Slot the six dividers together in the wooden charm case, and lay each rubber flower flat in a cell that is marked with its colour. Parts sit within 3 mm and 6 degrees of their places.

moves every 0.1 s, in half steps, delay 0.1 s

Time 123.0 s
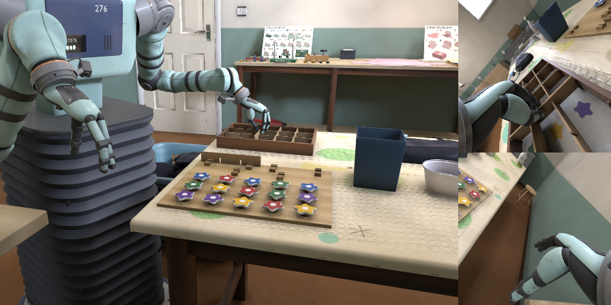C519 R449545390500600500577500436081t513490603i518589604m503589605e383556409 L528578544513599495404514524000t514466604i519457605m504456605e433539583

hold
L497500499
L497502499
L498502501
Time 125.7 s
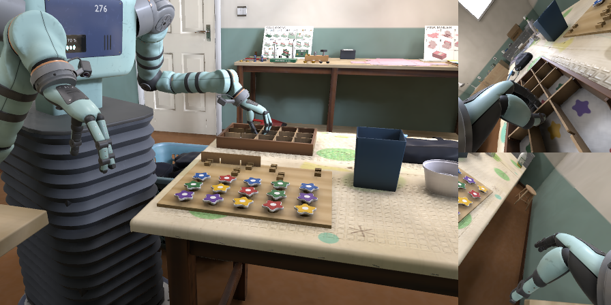C519 R449545390500600500577500436081t513490603i518589604m503589605e383556409 L528578544513599495404514524012t513473605i518448605m504448605e433539583

L498472501
L498474501
L496484500
hold
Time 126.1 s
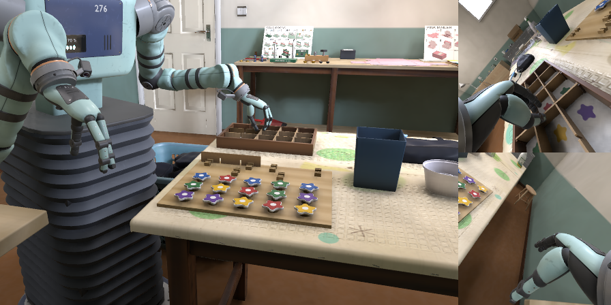C519 R449545390500600500577500436081t513490603i518589604m503589605e383556409 L528573544513599495404514524012t513473605i518448605m504448605e434537584

L498498501
hold
L498494497500504500500
L493488488502512499500
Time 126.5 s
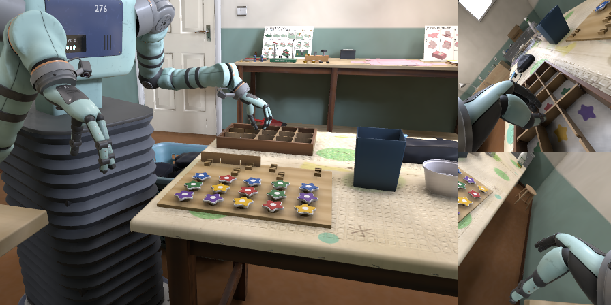C519 R449545390500600500577500436081t513490603i518589604m503589605e383556409 L528573544513599495404514524012t513473605i518448605m504448605e434537584

L487482477502518499500
L484478468503526501500
L484482463501530502500
L485488465501532502500
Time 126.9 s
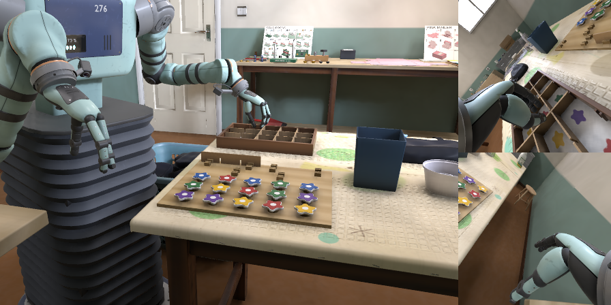C519 R449545390500600500577500436081t513490603i518589604m503589605e383556409 L525570537512599495410513542012t513473605i518448605m504448605e437532590

L484494468503532501500
L484498468503532501500
L484498468501530502500
L483496466501530502500
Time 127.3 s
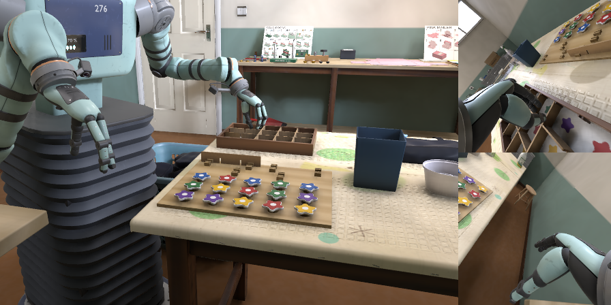C519 R449545390500600500577500436081t513490603i518589604m503589605e383556409 L522570530510599494423511562012t513473605i518448605m504448605e443527594

L483494466503532501500e535482512
L483494466504532502500
L483496466502532503500
L484498468501532502500
